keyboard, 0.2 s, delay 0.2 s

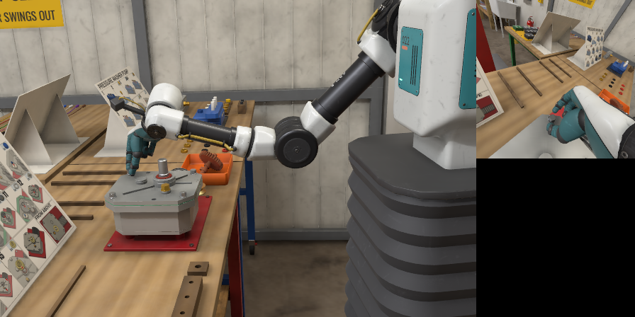R -291 424 1194, -30 95 -12, -38 0 92, 12, tips 14 28 124, 16 66 126, 6 43 71, -10 41 61, -22 40 56. Base. Camera 1442, -1 32 95, 100 4 0

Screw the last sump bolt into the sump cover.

> a1 i8 q21 l4 ring 0 1 1
